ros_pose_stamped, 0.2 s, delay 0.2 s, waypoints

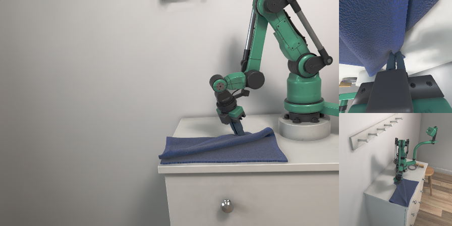R 153 -114 17, -39 -1 -92, 2 -100 0, 3. Camera 892 661 402, -52 -81 -28, -82 56 -10
pose: {position: {x: 0.1526, y: -0.1136, z: 0.0169}, orientation: {x: 0.980, y: 0.008, z: -0.201, w: 0.003}}
gripper: {position: 0.0034}

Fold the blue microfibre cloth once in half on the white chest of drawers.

pose: {position: {x: 0.1560, y: -0.1050, z: 0.0329}, orientation: {x: 0.980, y: 0.004, z: -0.198, w: 0.003}}
gripper: {position: 0.0000}
